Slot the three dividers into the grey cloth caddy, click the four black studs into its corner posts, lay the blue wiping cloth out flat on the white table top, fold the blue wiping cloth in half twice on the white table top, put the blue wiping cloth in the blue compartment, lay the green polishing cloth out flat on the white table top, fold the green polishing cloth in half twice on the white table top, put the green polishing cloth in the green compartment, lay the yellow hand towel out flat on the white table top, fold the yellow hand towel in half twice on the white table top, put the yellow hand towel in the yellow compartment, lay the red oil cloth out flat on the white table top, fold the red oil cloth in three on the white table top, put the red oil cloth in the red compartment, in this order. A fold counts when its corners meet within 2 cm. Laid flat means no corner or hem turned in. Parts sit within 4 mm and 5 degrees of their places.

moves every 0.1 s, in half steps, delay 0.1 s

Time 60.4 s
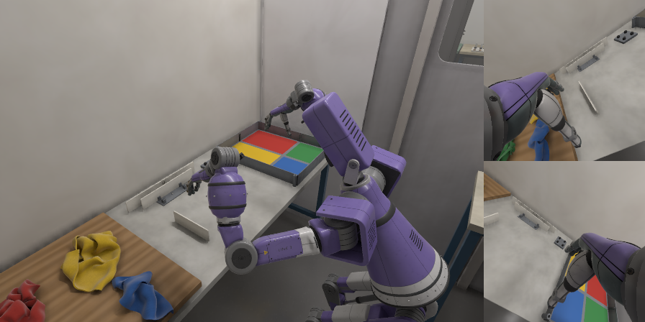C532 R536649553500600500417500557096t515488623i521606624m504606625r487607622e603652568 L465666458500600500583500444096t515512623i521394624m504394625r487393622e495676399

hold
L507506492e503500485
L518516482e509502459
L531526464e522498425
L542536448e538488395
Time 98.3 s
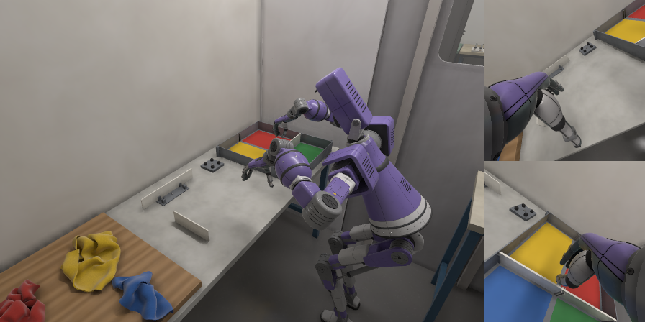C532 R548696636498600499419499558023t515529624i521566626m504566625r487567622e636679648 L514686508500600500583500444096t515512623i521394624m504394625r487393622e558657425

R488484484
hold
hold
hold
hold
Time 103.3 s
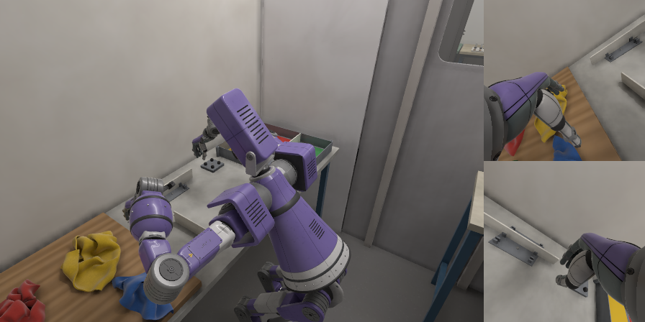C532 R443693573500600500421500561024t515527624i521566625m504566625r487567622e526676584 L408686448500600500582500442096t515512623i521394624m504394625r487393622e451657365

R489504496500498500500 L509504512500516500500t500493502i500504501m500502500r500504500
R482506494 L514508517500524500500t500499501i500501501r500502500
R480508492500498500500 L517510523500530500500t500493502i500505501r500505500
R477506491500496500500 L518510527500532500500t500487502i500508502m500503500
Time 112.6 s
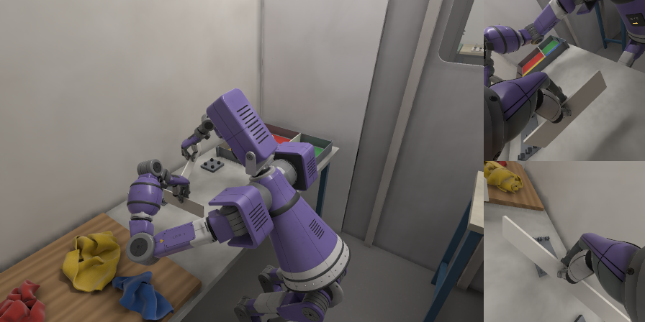C532 R430697573500600500400500492000t516538624i521553626m505551624r487547621e521679582 L433698493500600500429500430000t517461623i521446625m503450624r488453621e417688416

R526498525500472500500m499495498 L498498500
R526498525500472500500 L496496501
R528500524500472498500 L496496501
R528500524500474498500 L496496501
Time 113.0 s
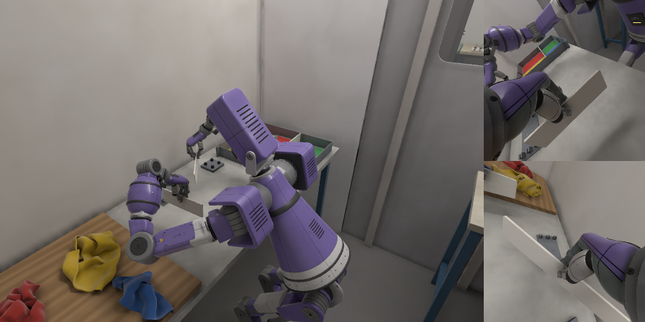C532 R436697579500600500404500471000t516538624i521553626m504551624r487547621e526679584 L432697493500600500429500430000t517461624i521446625m505449625r488453621e417687417

R528500526500472500500 L496498501
R528498526500472500500 L497498503
R528498524500472500500 L497498503m500510494
R528498523500472500500 L497498503
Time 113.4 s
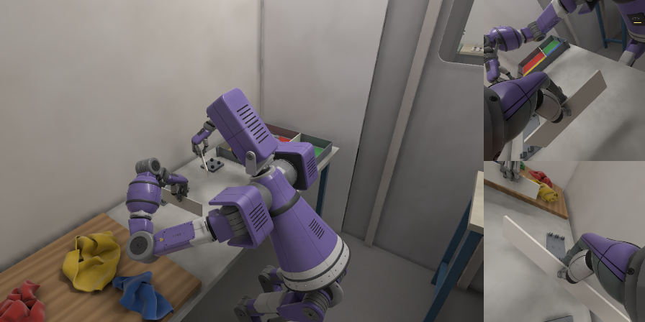C532 R443696584500600500412500452000t516538624i521553626m503551624r487547621e528678585 L431697494500600500429500430000t517461624i521446625m505449625r488453621e417687417

R528500523500474498500 L497498503
R528500524502474498500 L497498503t500467483m502508496r501503499
R528500526502472500500 L499498504
R528498526500472500500 L499498504
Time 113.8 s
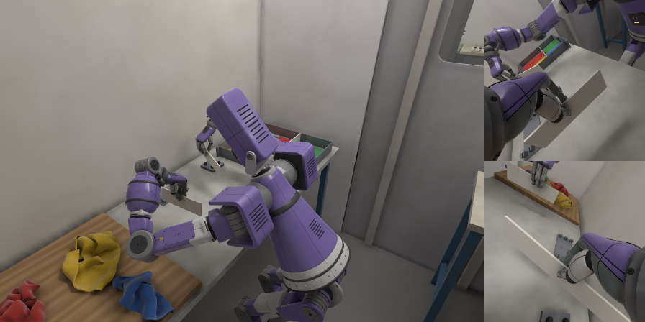C532 R449697590500600500424500435000t516538624i521553626m503551624r487547621e528677585 L431697494500600500429500430000t517461624i521446625m503449625r488453621e417687418

R526498527500472500500t502535481i497475487 L497498503t499468483m501510495
R525498527500472500500 L495496503
R524496525500474498500
R526494525502474498500 L497498503
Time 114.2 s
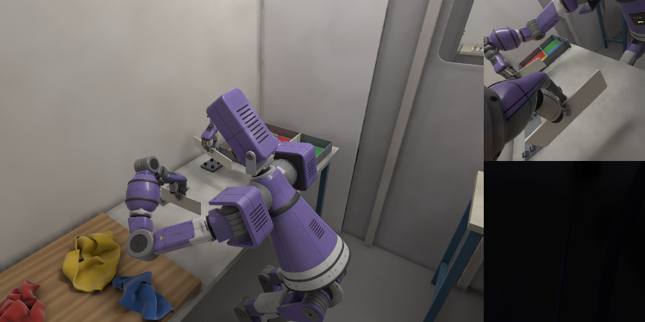C532 R455696595499600500440499420000t516538624i522553626m503551624r487548622e526675584 L430696495500600500429500430000t517461624i521446625m504449625r488452622e417686419

R523496520502478500500 L498496500
R517496513500484500500 L498496500
R508498507500492498500
hold
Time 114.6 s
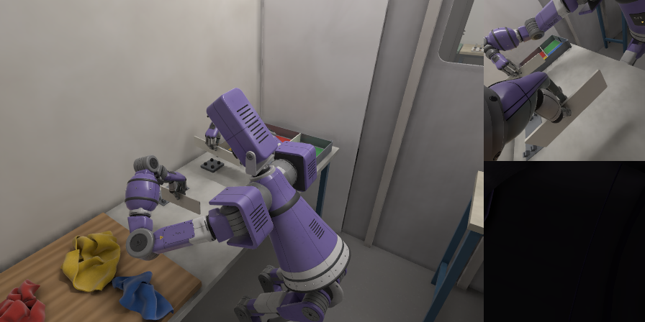C532 R459695599500600500452500412000t516538624i522553626m503551624r487548622e523673584 L430696496500600500429500430000t517461624i521446625m504449625r488452622e416686420

hold
hold
B500499500
B500497500
B500495500
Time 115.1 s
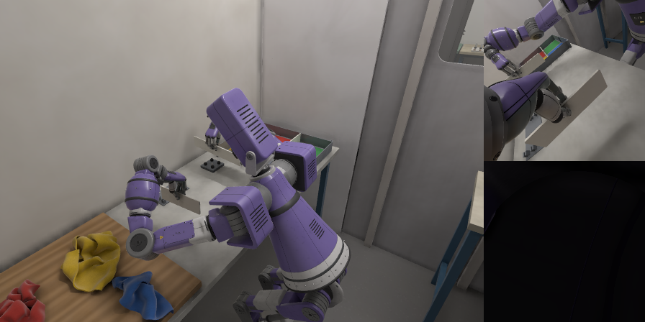C532 R459695600501600500452500412000t516538624i522553626m503551624r487548622e522672584 L430696496500600500429500430000t517461624i521446625m504449625r488452622e416686420

R502500502 B500492500
Lt498468483m501510494 B500489500
B499486500
B499484500
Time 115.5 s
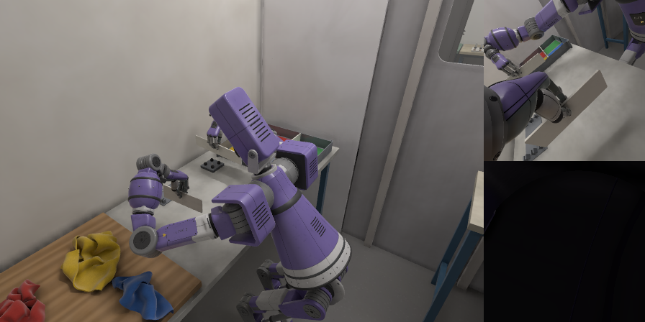C532 R462695603500600500452500412000t516538624i522553626m503551624r487548622e524672587 L432696499500600500429500430000t516461624i521446625m503449625r488452622e418686423

Rt501535481i497474487m501496498r502493497 B500481500
B500479500
L500500502 B499476501
B499475501
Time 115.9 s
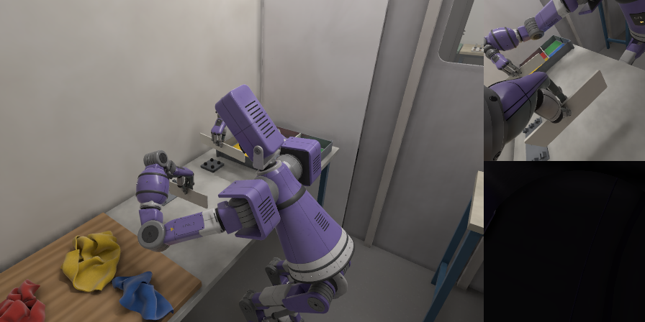C532 R467696610501600500452500412000t516539624i521553626m504551624r488547622e529672593 L437696506500600500429500430000t516461624i521446625m503450625r488452622e423686429

B499472500
B500470500
B500468500
B499467500
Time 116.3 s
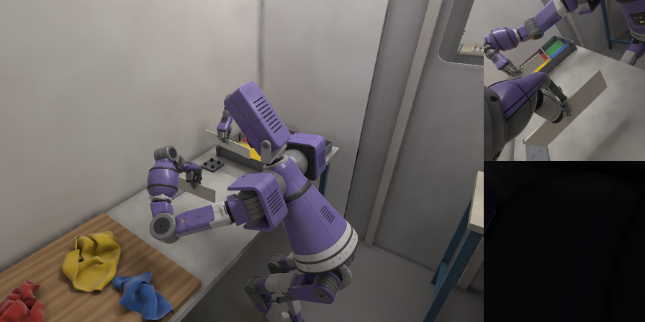C532 R474695619501600500453500412000t516539624i521553626m504551624r488547622e536672603 L444696516500600500429500430000t516461624i521446625m503450625r488452622e430686438

Lt497468483i498523488 B499466500
B499464501
B499463501
B499462500
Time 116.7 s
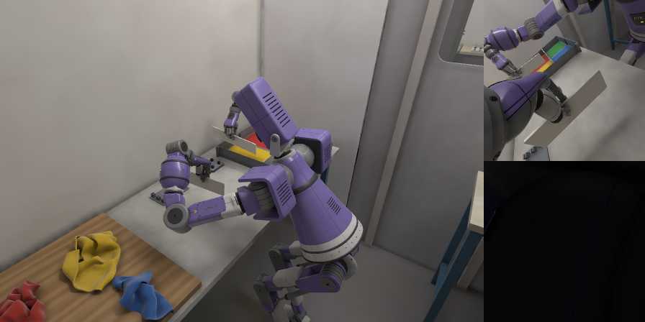C532 R483695632501600500453500412000t516539624i521553626m504551624r488547622e545672614 L453696528500600500429500430000t516461623i520446625m503449625r488452622e439686450

B499462500
B499461501
B500460501
B500460500
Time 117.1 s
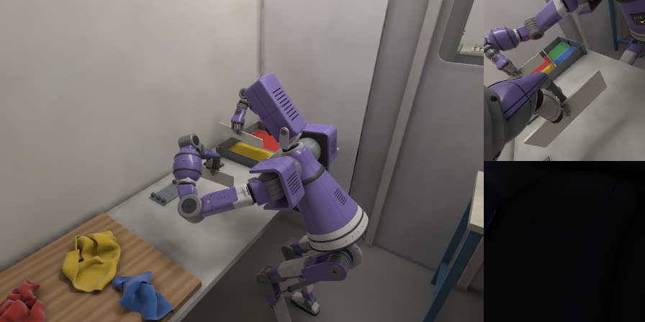C532 R493695645501600500453500412000t516539624i521553626m504551624r488547622e555672628 L463696541500600500429500430000t516461623i520446625m503449625r488452622e449686464

B499461500
Rt500534482 B499461500
B499461501
B499461501
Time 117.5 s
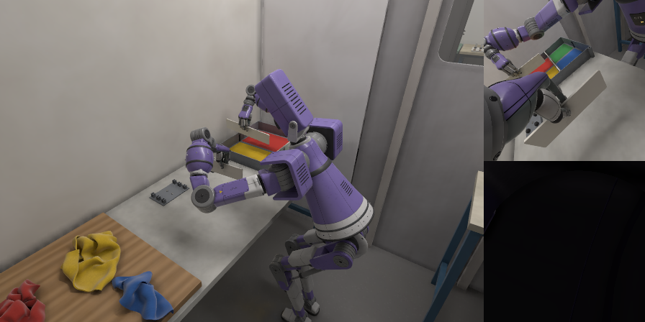C532 R503695659500600500453500412000t516539624i521553626m504551624r488547622e565672642 L474696555500600500429500430000t516461623i520446625m503449625r488452622e460686478

B499462500
B499464500
B499465500
Lt497469484 B499466501
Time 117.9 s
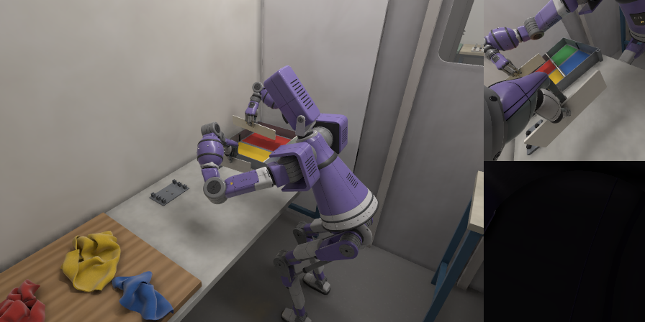C532 R512696672500600500453500412000t516539624i521553626m504551624r488547622e575672656 L483696568500600500429500429000t516461623i520446625m503449625r488452622e469686491

B500467501
B500470500
B499472500
B499474500
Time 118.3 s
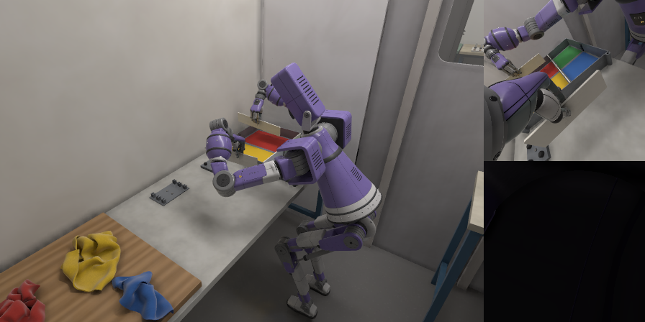C532 R520696684500600500453500412000t516539624i521553626m504551624r488547622e583672667 L491696580500600499429500429000t515461624i520446625m503450625r488452622e478686502

B499476500
B500478500
B500480500
B500482500
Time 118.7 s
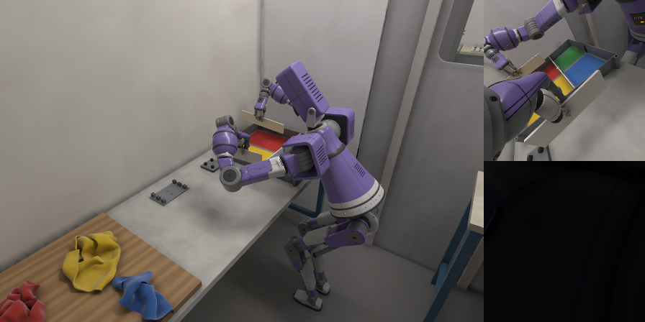C532 R526695692500600500453500412000t516539624i521553626m504551624r488547622e589672676 L497696588500600500429500429000t515461624i520446625m503450625r488452622e484686511

B499485500
B499488501
B500491501
B500493500
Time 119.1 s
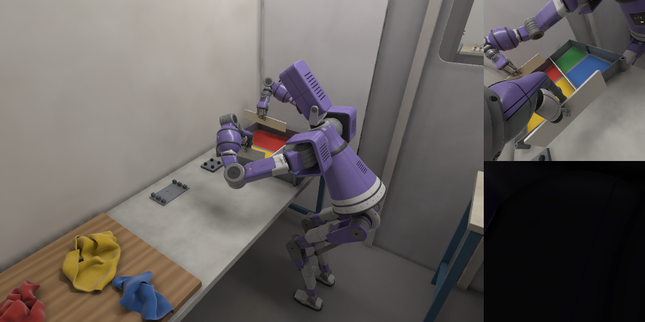C532 R530695697500600500453500412000t516539624i521553626m504551624r488547622e593672681 L501696593500600500429500429000t515461624i520446625m503450625r488452622e488686516

hold
hold
Lt496469484m502511494r500503498
hold
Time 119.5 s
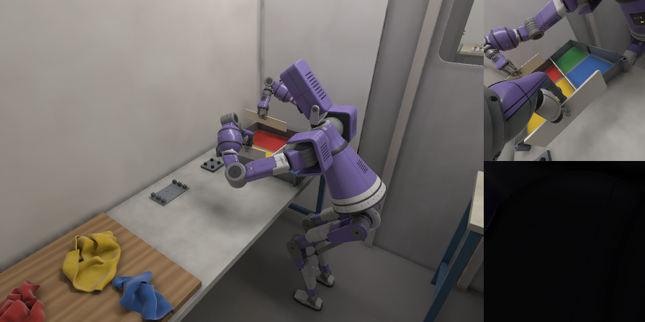C532 R531695698500600500453500412000t516539624i521553626m504551624r488547622e594672683 L502696594500600500429500429000t515461624i520446625m503450625r488452622e489686518

hold
hold
hold
R495504489
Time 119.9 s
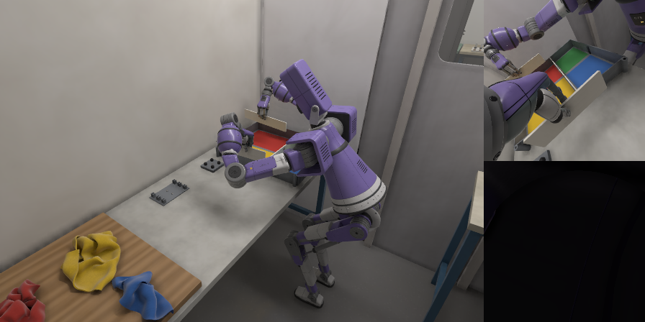C532 R531696698500600500453500412000t516539624i521553626m504551624r488547622e594672683 L502696594500600500429500429000t515461624i520446625m502450625r488452621e489686518

R491508477 Lm504512493
R486514466
R485518458
R482518455t499534482i497473486m500497499
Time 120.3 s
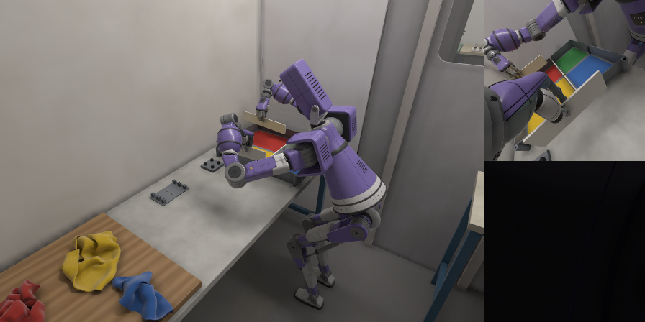C532 R528698692501600500453500412000t516539624i521553626m504551624r488547622e595675683 L502696594500600500429500429000t515461624i520446625m501450625r488452621e489686518

R481518451
R483520451
R483520453 Li499524488r500502499
R487516460
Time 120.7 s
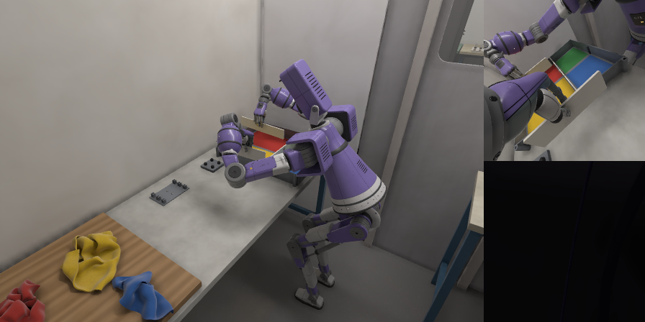C532 R524702682501600500453501412000t516539624i522553626m504551625r488548622e596680682 L502696594500600500429500429000t515461624i520446625m502450625r488452621e489686518

R490510472
R495504487
R499500496
hold
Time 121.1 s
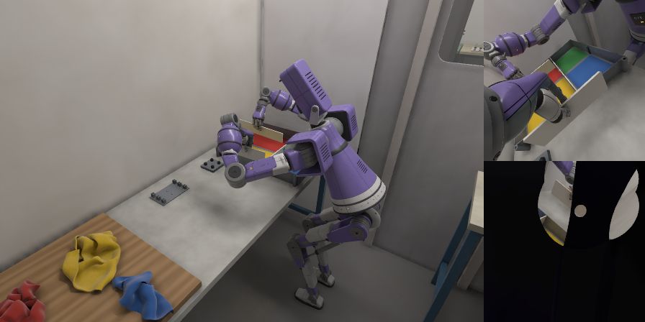C532 R523704677500600500453500412000t516539624i522553626m504551625r488548622e595683682 L502696594500600500429500429000t515461624i520446625m502450625r487452621e489686518

hold
Re505492503
Re510480508
Re514468509
Re516462509
